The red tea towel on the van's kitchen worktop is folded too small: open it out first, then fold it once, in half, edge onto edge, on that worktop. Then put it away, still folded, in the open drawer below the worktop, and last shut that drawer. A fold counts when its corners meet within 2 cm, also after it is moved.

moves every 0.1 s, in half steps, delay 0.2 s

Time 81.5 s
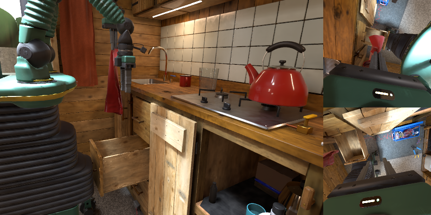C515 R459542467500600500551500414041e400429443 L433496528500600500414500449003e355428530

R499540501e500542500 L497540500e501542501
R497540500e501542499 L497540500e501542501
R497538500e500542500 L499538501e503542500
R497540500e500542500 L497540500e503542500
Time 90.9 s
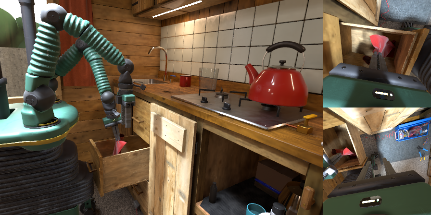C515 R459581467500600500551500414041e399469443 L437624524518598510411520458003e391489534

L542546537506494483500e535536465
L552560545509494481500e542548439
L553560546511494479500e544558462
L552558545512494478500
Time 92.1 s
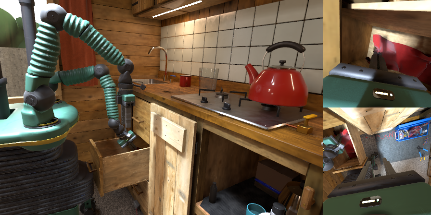C515 R459581467500600500551500414041e399469443 L466659546549582529430557458003e411529540

L540552528511502482500e509584486
L536548524511502485500e503580489
L533544524508502488500e499572493
L532540522506500489500e496570496
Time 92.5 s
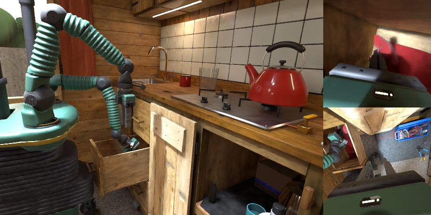C515 R459581467500600500551500414041e399469443 L475670552559573535437568463003e413546538

L530538521506500489500
L528536518506500492500
L528534518505502493500
L526530517503502494500
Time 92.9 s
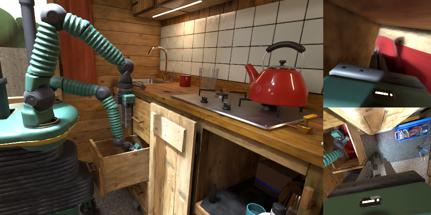C515 R459581467500600500551500414041e399469443 L482679557563567538442574465003e412560537

L521528514503500494500
L512516508
hold
hold
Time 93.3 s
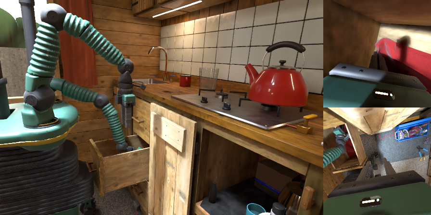C515 R459581467500600500551500414041e399469443 L486685559566565539445576467003e409570537

hold
hold
L501496499500500500510
L504494499
Le498502510
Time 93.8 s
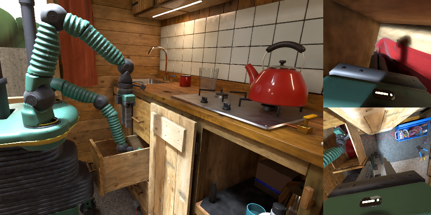C515 R459581467500600500551500414041e399469443 L487685559566565539444576467012e409570537

Le495504521
L497498500500500500513e495506524
L499492499
L500486497
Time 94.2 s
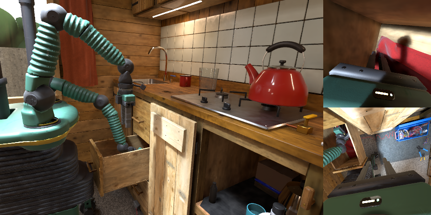C515 R459581467500600500551500414041e399469443 L487685559566565539444576467026e408570540

L492474491499500501500
L479464486497500503500
L465452480495500507500
L453442475494500511500
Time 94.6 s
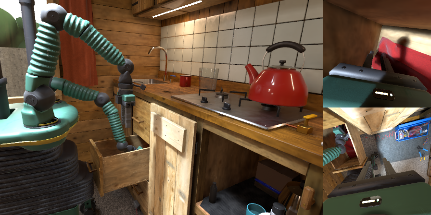C515 R459581467500600500551500414041e399469443 L485680557565566538443575466026e410564541

L446434471492500515500e511400506
Re503502500 L443432468489500518500e506396500
L438430465486500524500e497392500
L432428462485498528500e485388511
